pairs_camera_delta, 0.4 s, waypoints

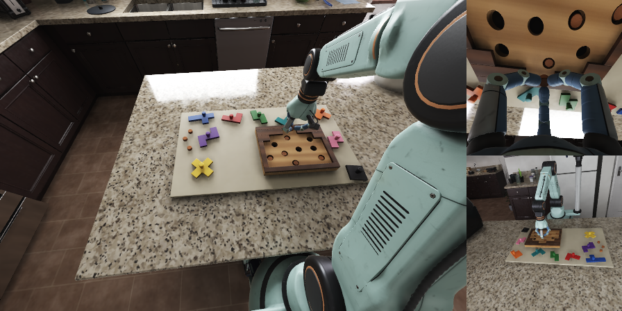R 230 -107 630, 0 49 87, -95 -27 16, 13, tips 0 -14 133, 12 7 133, -13 7 132. Base. Camera 554, 0 -54 -84

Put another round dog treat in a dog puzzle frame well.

position x=+78 y=+23 z=+3 rotation rx=+0.8 ry=+1.1 rz=+0.8 grip=-13 thumb thumb_x=+0 thumb_y=+5 thumb_z=-3 index index_x=-6 index_y=-4 index_z=-4 middle middle_x=+6 middle_y=-4 middle_z=-4 | base forward=+0 left=+0 turn_left=+0.0
